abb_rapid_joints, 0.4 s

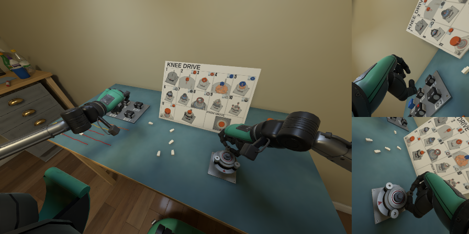R joints 63 49 -64 126 58 -68 23, 421 -41 67, -1 -1 -100, 66 75 -1, 5, tips 16 33 107, 18 60 107, 7 45 63, -10 42 56, -22 42 51. L joints 115 119 -121 135 0 -27 51, 458 434 141, 62 34 -70, -78 24 -58, 9, tips 18 -30 107, 18 -64 108, 6 -44 74, -10 -40 66, -22 -39 59. Torso joints 245. Base. Head 22 36. Camera 136 32 453, 67 30 -68, 37 -93 -5
T_ROB_R: MoveAbsJ [63.4,48.5,-64.2,125.9,58.2,-68.1,23.3], vmax, fine, tool0;
T_ROB_R: g_MoveTo 5.0;
T_ROB_R: Set_thumb [16.3,32.7,106.6];
T_ROB_R: Set_index [18.1,60.5,107.4];
T_ROB_R: Set_middle [6.7,44.9,62.9];
T_ROB_R: Set_ring [-10.1,42.4,56.3];
T_ROB_R: Set_little [-21.8,41.6,51.2];
T_ROB_L: MoveAbsJ [114.6,119.0,-121.4,135.1,0.2,-27.1,51.4], vmax, fine, tool0;
T_ROB_L: g_MoveTo 8.9;
T_ROB_L: Set_thumb [17.6,-29.9,106.7];
T_ROB_L: Set_index [17.6,-63.9,107.9];
T_ROB_L: Set_middle [5.8,-43.7,74.0];
T_ROB_L: Set_ring [-10.2,-40.4,65.9];
T_ROB_L: Set_little [-21.5,-38.8,59.4];
Set_torso [244.6];
Set_base [0.0,0.0,0.0];
Set_head [22.0,35.9];

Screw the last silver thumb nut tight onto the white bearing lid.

T_ROB_R: MoveAbsJ [67.7,41.2,-63.5,106.4,94.8,-74.1,-41.6], vmax, fine, tool0;
T_ROB_R: g_MoveTo 8.3;
T_ROB_R: Set_thumb [17.7,29.9,106.7];
T_ROB_R: Set_index [18.1,61.5,107.4];
T_ROB_R: Set_middle [6.7,44.6,63.0];
T_ROB_R: Set_ring [-10.3,41.1,56.2];
T_ROB_R: Set_little [-21.1,40.8,51.8];
T_ROB_L: MoveAbsJ [114.7,118.9,-121.4,134.9,0.2,-27.0,51.4], vmax, fine, tool0;
T_ROB_L: g_MoveTo 8.7;
T_ROB_L: Set_thumb [18.2,-29.8,106.6];
T_ROB_L: Set_index [17.6,-64.1,108.0];
T_ROB_L: Set_middle [5.7,-43.8,74.2];
T_ROB_L: Set_ring [-10.4,-40.5,65.5];
T_ROB_L: Set_little [-21.2,-38.9,59.1];
Set_base [-0.1,0.1,0.0];
